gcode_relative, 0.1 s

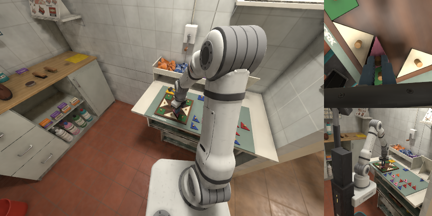R 489 82 61, 0 0 -100, 77 -64 0, 10. Base. Camera 0 156 662, 64 5 -76, 8 -100 0

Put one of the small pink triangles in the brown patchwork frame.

G91 G1 X0.2 Y0.0 Z-4.8 A0.0 B0.0 C0.0 S0.0
